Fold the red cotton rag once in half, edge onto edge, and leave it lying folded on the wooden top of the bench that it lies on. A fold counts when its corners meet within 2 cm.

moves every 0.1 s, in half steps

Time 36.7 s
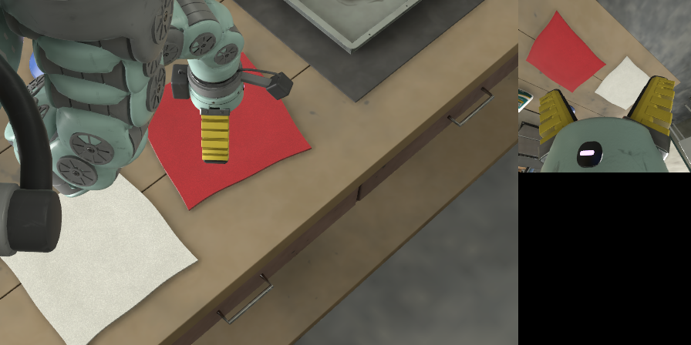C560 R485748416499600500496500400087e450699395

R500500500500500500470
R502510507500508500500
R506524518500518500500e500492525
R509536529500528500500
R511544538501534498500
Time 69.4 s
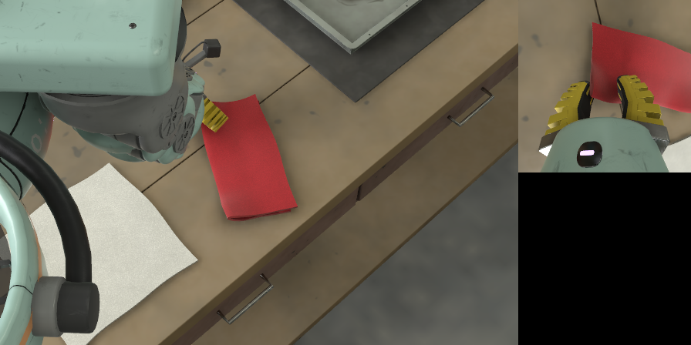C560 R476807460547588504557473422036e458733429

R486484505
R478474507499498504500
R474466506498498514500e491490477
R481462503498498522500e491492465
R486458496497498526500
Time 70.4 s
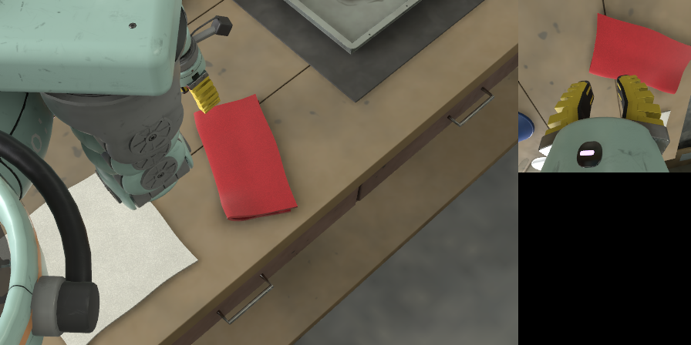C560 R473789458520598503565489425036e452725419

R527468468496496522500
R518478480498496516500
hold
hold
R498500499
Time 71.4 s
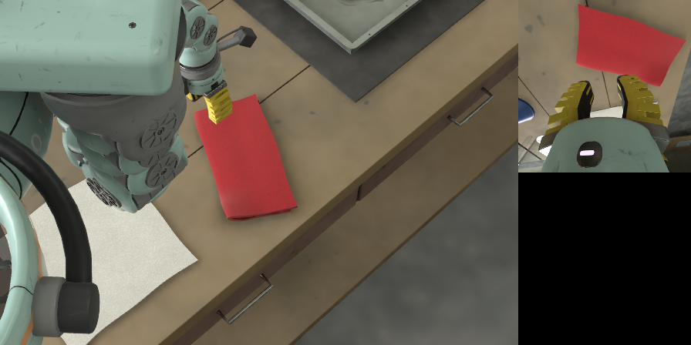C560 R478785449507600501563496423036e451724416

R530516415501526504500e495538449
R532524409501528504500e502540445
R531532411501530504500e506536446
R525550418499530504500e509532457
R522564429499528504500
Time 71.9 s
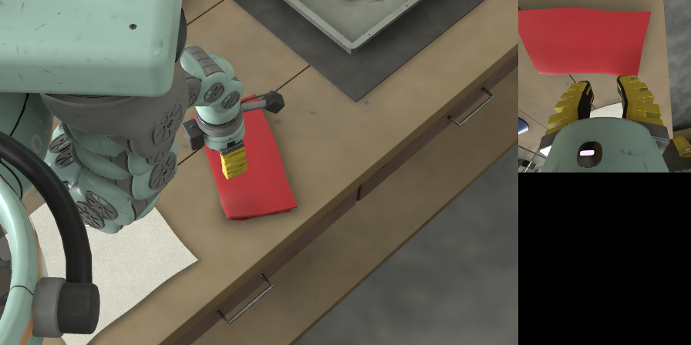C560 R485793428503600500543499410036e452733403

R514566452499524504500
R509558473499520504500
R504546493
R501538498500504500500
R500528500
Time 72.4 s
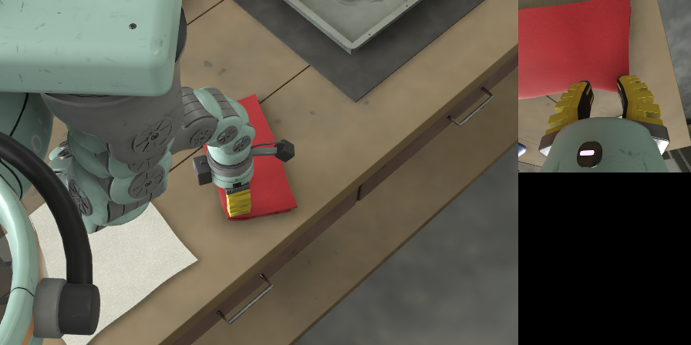C560 R487807421500600499530499405036e455740400

R500522500
R502516501
R500512500
hold
R500502500500500500497
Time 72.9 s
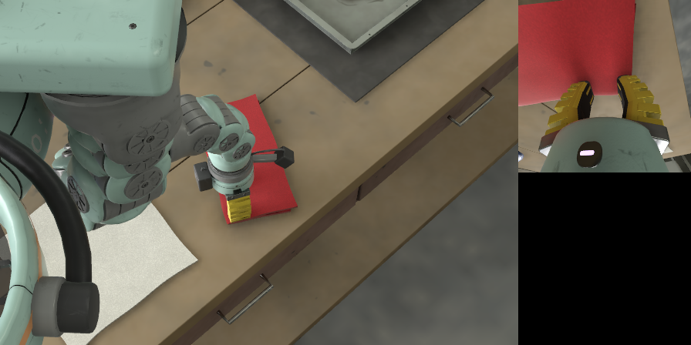C560 R487811421500600499530499404036e456742400

hold
hold
hold
hold
R500486500502498501500
R500468500
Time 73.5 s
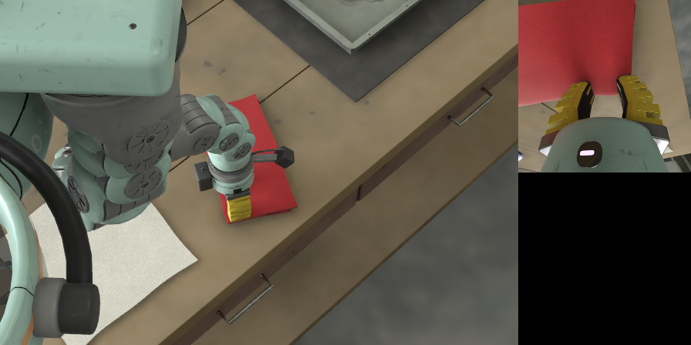C560 R487810421500600500530500405035e456742400

R498442501
R494424500
R486414496
R487444495
R492478498
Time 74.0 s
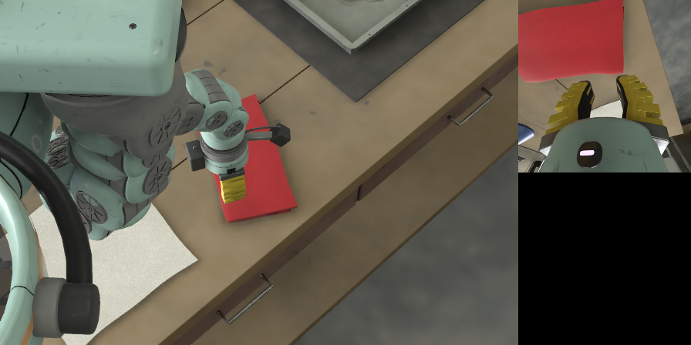C560 R485793420500600501531501405035e450733400

hold
hold
hold
R496480499500500500540
R492460498500500500540
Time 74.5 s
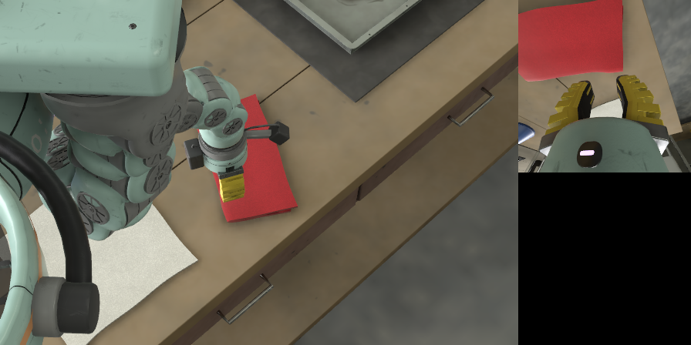C560 R485792420500600500531500405035e450732400

R486442496500500500540
R483440494500500500540
R481446495500500500540
R483460495499500502539
R490478497
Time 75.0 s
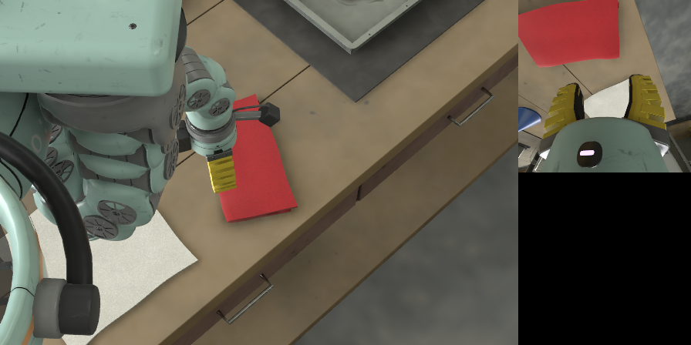C560 R481778419500600501531501405065e446726398

hold
hold
hold
hold
hold
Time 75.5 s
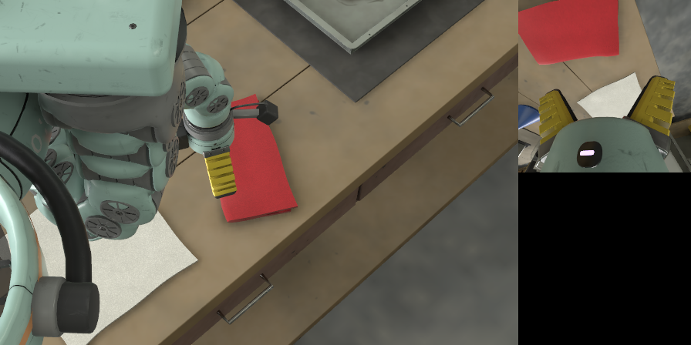C560 R481778419499600501531501405087e446726398

hold
hold
hold
hold
hold
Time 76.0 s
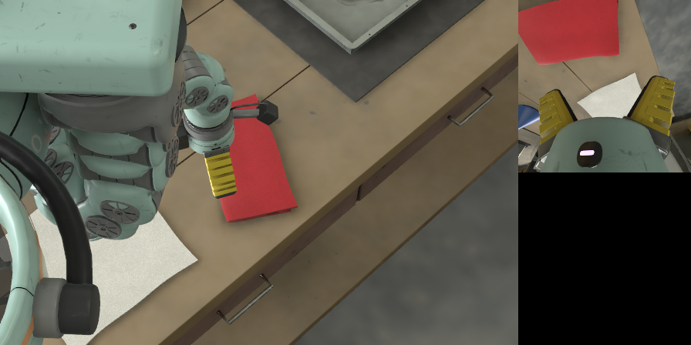C560 R481778419499600501531501405087e446726398

hold
hold
hold
hold
hold
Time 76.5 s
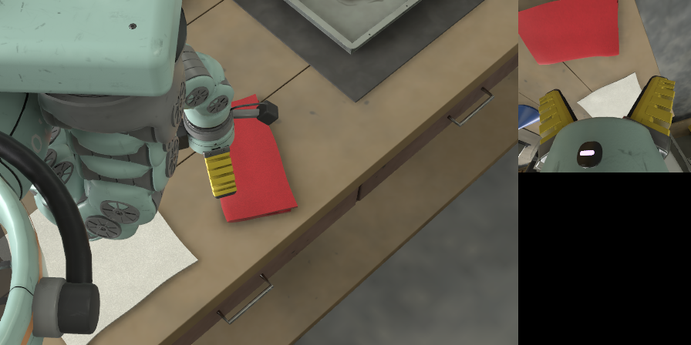C560 R481778419499600501531501405087e446726398

done
